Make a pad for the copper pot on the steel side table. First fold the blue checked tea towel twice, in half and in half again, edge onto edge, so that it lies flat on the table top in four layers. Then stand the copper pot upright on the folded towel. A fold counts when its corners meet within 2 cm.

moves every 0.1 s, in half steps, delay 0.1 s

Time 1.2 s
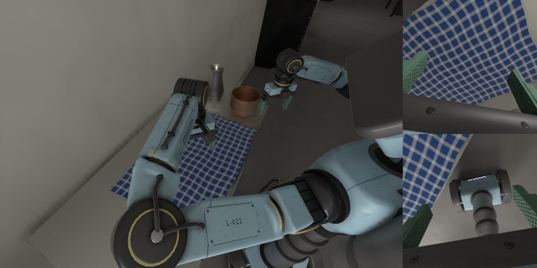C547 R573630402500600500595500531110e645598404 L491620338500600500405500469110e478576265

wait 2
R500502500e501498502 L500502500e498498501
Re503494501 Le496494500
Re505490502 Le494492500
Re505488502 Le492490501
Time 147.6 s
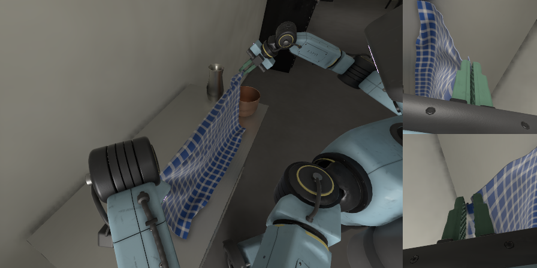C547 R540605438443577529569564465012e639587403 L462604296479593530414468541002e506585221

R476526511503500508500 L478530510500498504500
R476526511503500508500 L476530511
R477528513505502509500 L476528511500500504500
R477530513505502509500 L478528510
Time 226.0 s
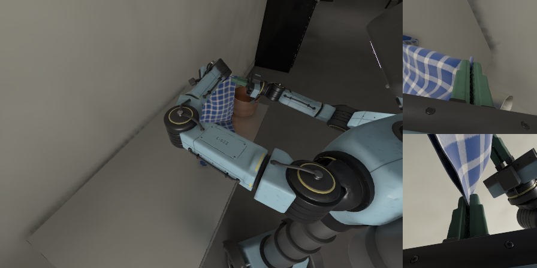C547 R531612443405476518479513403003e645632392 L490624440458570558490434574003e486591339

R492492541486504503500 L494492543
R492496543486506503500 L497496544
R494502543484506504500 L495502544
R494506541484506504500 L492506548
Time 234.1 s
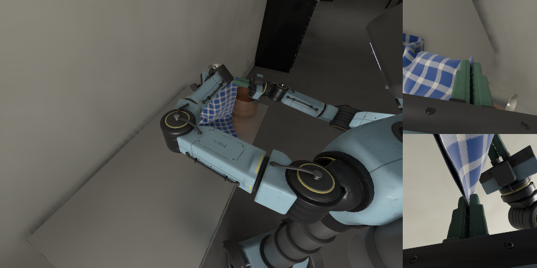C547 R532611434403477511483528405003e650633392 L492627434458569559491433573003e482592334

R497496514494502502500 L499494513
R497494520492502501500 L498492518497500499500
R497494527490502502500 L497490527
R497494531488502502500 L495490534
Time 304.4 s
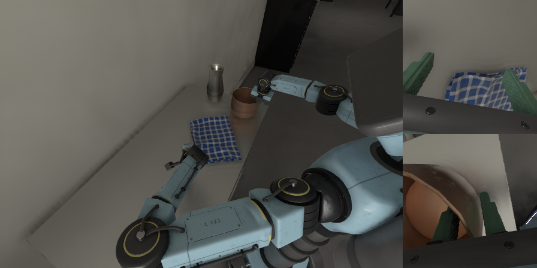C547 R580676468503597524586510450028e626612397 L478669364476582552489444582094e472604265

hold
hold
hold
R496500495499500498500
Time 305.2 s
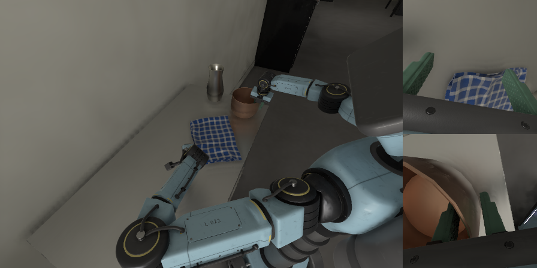C547 R580676465504597524586508450028e629611399 L478669364476582552489444582094e472604265

R497500491499500498500
hold
R499500498
hold
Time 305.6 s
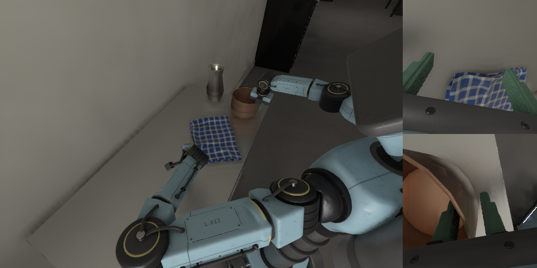C547 R579676464505597524586508450028e629610399 L478669364476582552489444582094e472604265

R500500500500500500472
R500500500
hold
R502500499
hold
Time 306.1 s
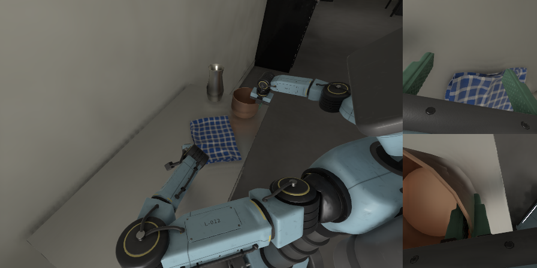C547 R580676463506597523586507450003e629610399 L478669364476582552489444582094e472604265

hold
hold
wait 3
R498496501
R498494501
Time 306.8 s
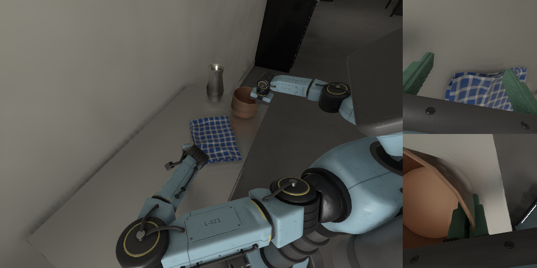C547 R580676463507597523587506450003e629610399 L478669364476582552489444582094e472604265

R496488501
R497482503502500506500
R497474503
R499470503
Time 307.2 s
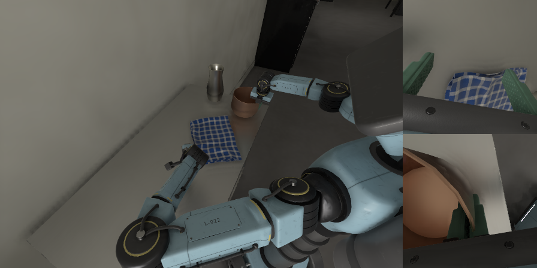C547 R580674463506597522586506450003e630609399 L478669364476582552489444582094e472604265

R498466501503500508500
R497466503503502509500
R496468501
R494474496
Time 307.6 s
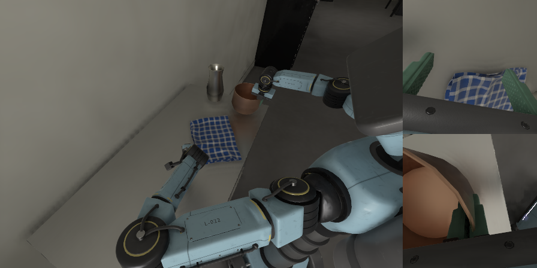C547 R580668463504597523586508449003e633605401 L478669364476582552489444582094e472604265

R488472492504496505500
R479472484504494505500
R469474475504490505500
R462476467502488506500
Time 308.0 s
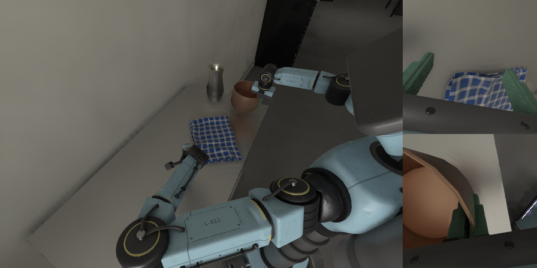C547 R576663460502597524588509453003e634602401 L478669364476582552489444582094e472604265

R458478462502488506500
R458480462501488504500
R456486463501486504500
R457492465502486506500
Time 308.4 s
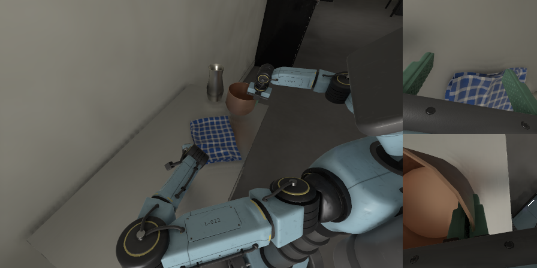C547 R567661451500597523592509462003e631600400 L478669364476582552489444582094e472604265

R459494464504488505500
R464492466504488505500
R460494466502486506500
R455496465500486504500
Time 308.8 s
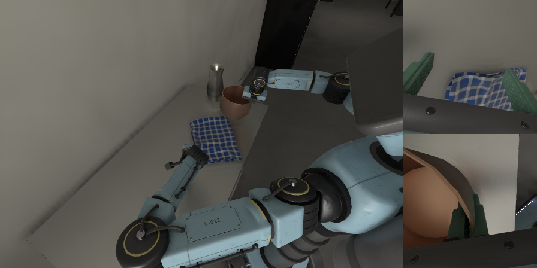C547 R559661444497597524595510472003e628600398 L478669364476582552489444582094e472604265

R455498465500486504500
R458496467502486506500
R462496467502488506500
R465498468501488504500
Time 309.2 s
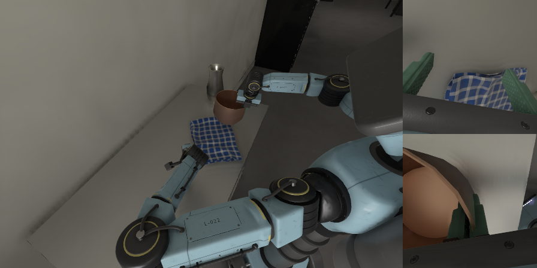C547 R550661436495597523598510482003e622600395 L478669364476582552489444582094e472604265

R467498469501488504500
R467498469502488506500
R470498471500490506500
R472500470500490504500
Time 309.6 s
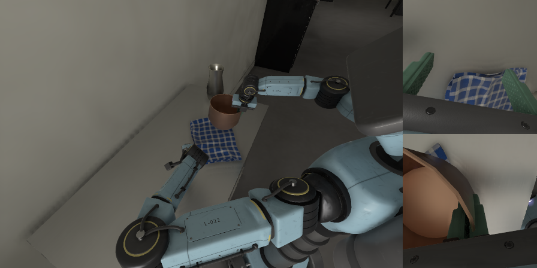C547 R544662430493597523599510490003e618601393 L478669364476582552489444582094e472604265

R473502472500490504500
R471506472502490506500
R475506477502492506500
R477508479500492504500
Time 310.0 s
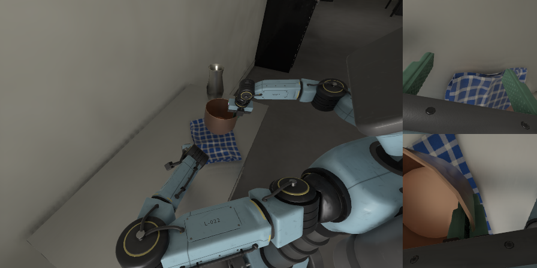C547 R538664424491597523600510498003e614602390 L478669364476582552489444582094e472604265

R480506482500494504500
R482504481500494506500
R486502486500496506500
R490504489500496504500
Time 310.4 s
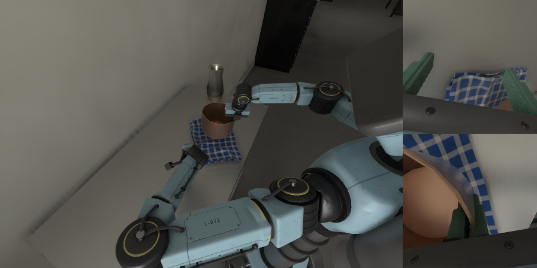C547 R535667420490597522599510502003e612604388 L478669364476582552489444582094e472604265

R491502493
R492500496
hold
hold
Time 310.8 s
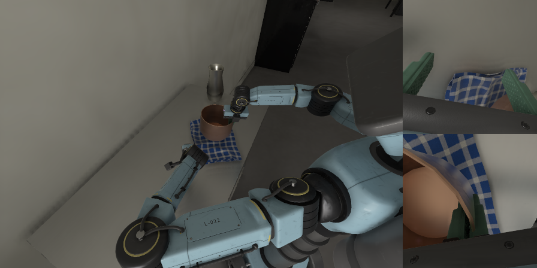C547 R534668419490597522600509503003e610605387 L478669364476582552489444582094e472604265

hold
hold
hold
R497492499
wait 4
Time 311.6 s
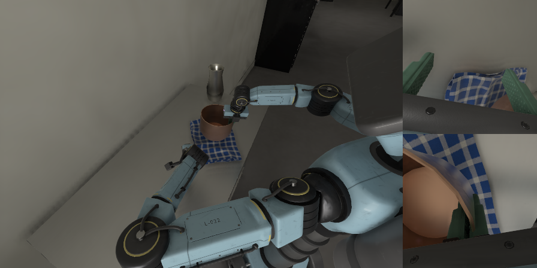C547 R533668419490597522600509503003e610605387 L478669364476582552489444582094e472604265

R497496499
R497500499501500502500
R498502501500500500500
R501504502500500500500
R501504502501500502500
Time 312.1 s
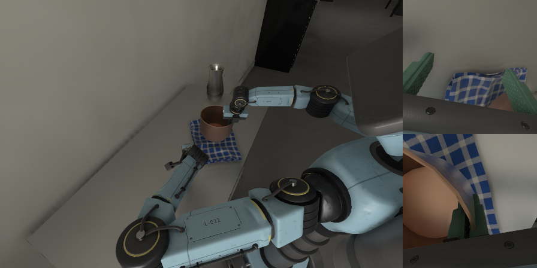C547 R534669419493597522600507503003e609606385 L478669364476582552489444582094e472604265

R501504502503500501500
R497504499502500499500
R497504497
R497502497499500503500
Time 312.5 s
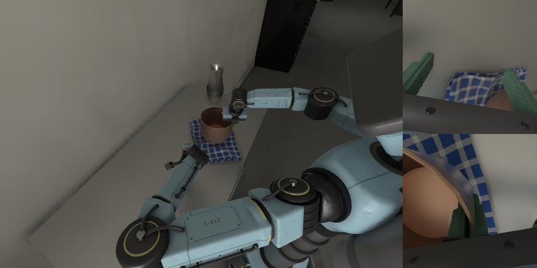C547 R534671419496597522600503503003e607607384 L478669364476582552489444582094e472604265

R498502501
R496502501
R496504501
R498506501
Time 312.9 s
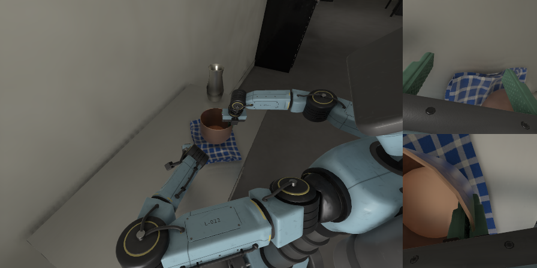C547 R534673419496597522600503503003e606609383 L478669364476582552489444582094e472604265

R498506501501500504500
R498504501
R497502499
R497506499
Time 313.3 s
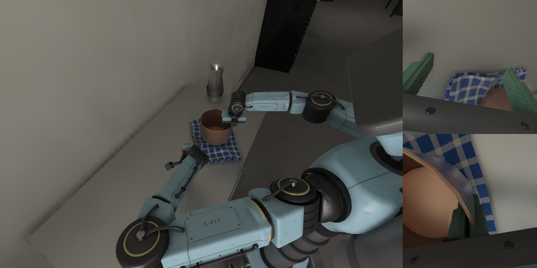C547 R534675419497597523600503503003e606609382 L478669364476582552489444582094e472604265

R500494500
R497494499
hold
hold
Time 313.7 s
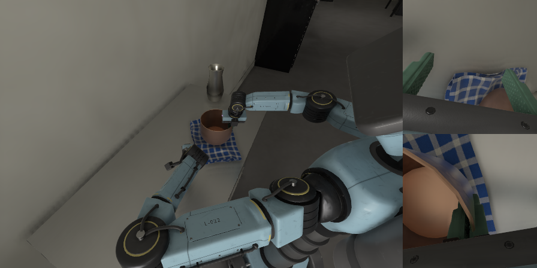C547 R534675419497597523600503503003e606609383 L478669364476582552489444582094e472604265

hold
hold
R496498500
R494504500500500500515
R496504500500500500511
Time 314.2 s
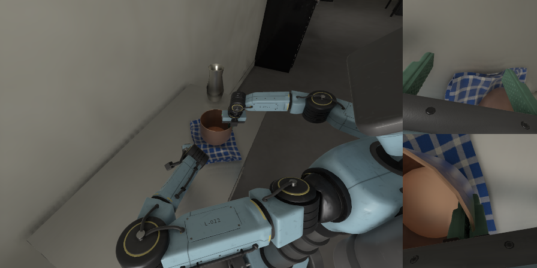C547 R533675419497597523600502503011e604610381 L478669364476582552489444582094e472604265

hold
hold
R501502502498500501531
R498500501
